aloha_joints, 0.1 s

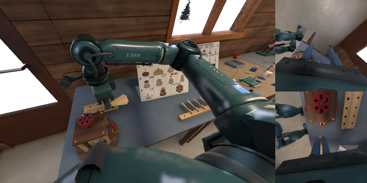R joints 94 15 -79 106 -83 100 -6, 360 5 260, -1 -1 -100, 99 15 -1, 8. L joints 104 93 -84 110 97 -109 -45, 327 469 285, 0 0 -100, 89 45 0, 51. Torso joints 395. Base. Head -20 43. Camera 107 -28 548, 68 -25 -69, -34 -94 0
[1.807, 1.625, -1.458, 1.926, 1.690, -1.903, -0.781, 0.46, 1.636, 0.259, -1.386, 1.856, -1.445, 1.750, -0.108, 0.07, 0.395, 0.000, 0.000, 0.000, -0.350, 0.758]

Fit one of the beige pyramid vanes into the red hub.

[1.808, 1.625, -1.457, 1.925, 1.690, -1.904, -0.780, 0.46, 1.672, 0.108, -1.389, 1.704, -1.448, 1.747, -0.003, 0.05, 0.395, 0.000, 0.000, 0.000, -0.353, 0.758]
